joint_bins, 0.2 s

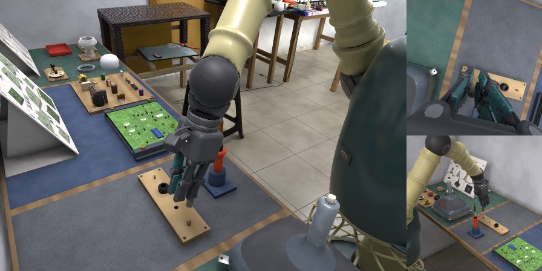R joints 150 -1 44 111 -39 -35 38, 620 160 133, 23 13 -97, 50 -87 0, 13. Torso joints 429. Camera 613 614 567, -5 -83 -55, -100 4 4

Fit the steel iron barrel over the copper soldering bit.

135 139 134 127 132 112 122 1 129
